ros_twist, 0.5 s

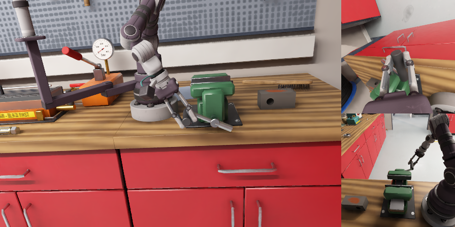R 283 -103 963, 32 32 -89, -63 -63 -46, 21. Camera 716 -488 1201, -74 57 -36, 64 76 -9

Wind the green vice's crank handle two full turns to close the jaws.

twist: {linear: {x: 0.110, y: 0.111, z: 0.057}, angular: {x: 0.00, y: 0.00, z: 0.00}}
gripper: {position: 0.000}
